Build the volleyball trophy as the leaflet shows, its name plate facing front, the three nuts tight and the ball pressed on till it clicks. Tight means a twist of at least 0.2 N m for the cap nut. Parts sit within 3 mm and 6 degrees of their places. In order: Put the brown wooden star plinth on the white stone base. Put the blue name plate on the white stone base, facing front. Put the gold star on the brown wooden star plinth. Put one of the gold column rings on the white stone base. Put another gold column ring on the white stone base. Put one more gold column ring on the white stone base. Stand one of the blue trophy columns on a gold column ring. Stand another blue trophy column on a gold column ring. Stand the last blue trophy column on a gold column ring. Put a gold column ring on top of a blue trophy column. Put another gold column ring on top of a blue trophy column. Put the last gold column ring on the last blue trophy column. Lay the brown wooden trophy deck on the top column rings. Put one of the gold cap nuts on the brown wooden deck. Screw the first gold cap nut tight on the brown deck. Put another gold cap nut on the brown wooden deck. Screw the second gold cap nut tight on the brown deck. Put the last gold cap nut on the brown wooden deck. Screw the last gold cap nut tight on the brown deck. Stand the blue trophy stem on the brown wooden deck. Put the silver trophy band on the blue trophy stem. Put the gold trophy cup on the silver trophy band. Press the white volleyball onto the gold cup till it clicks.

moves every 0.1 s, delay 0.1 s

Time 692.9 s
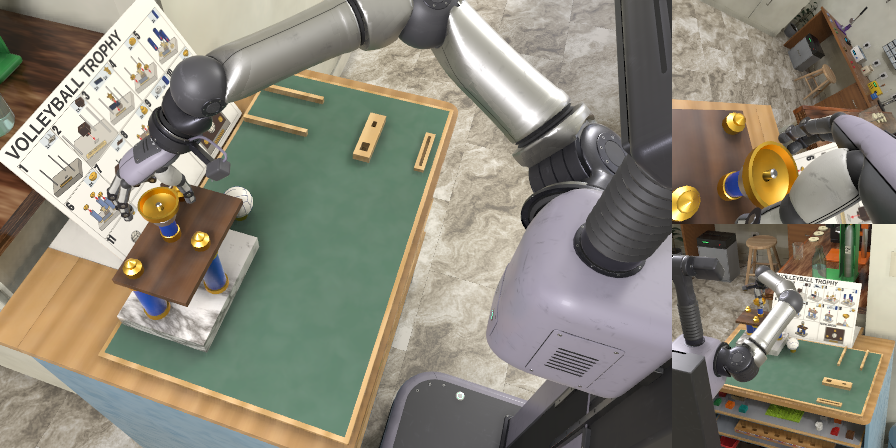C556 R438655369500600500404500474072t513497604i520581605m505581606r492533555e528607407

R500493499
R500488499
R501485500
R504480505500498500500
R507480513500495500500
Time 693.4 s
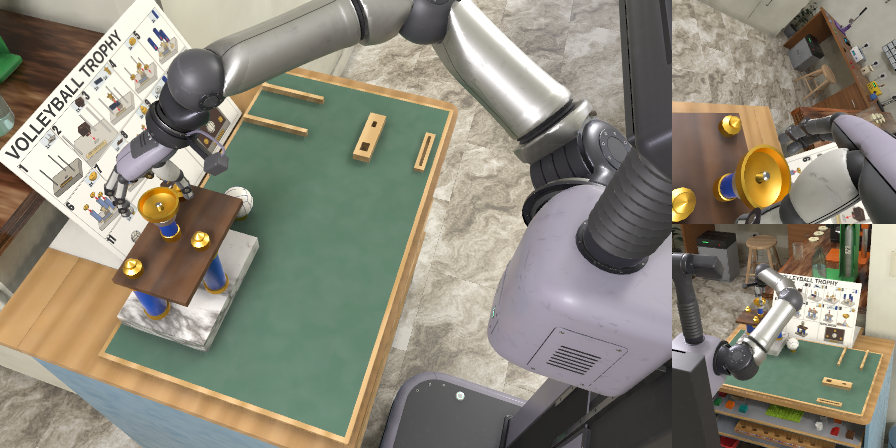C556 R438651369500600500404500473072t513497604i520581605m505581606r492533555e528605407

R513487525500492500500
R516496534500490500500
R519502538500488500500
R520503539500487500500e520517527
R520502539501487500500
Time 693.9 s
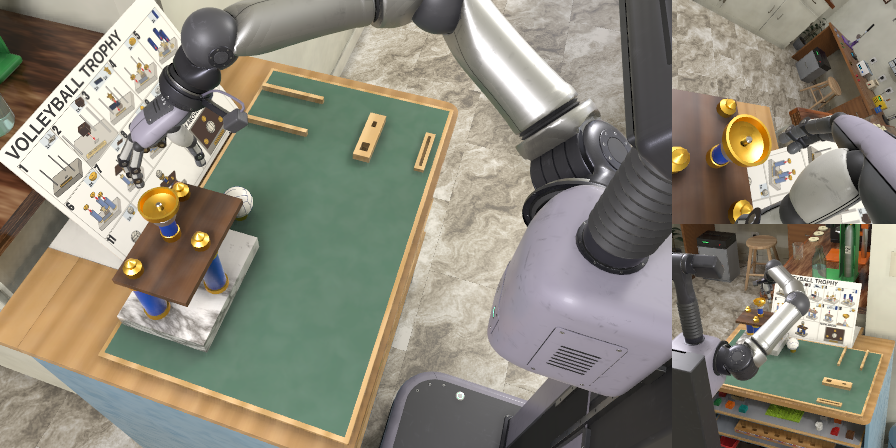C556 R444648382499600500408499461072t513497604i520581605m505581606r492533555e536608417

R520502539501487499500
R519501540500487499500
R519504539500487499500
R518507538500487500500
R517513534500487500500
